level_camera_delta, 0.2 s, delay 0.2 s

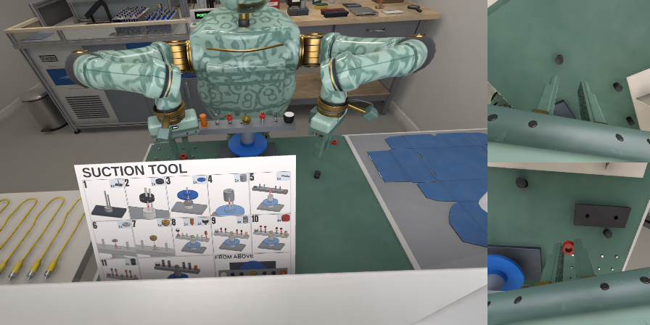R -183 419 469, -1 100 0, -95 -1 -30, 17. L 193 432 488, -1 100 0, -62 -1 -78, 30. Base. Camera 577, -3 70 72, 100 5 0

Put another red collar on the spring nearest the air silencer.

R542451575501429500483 L500500500
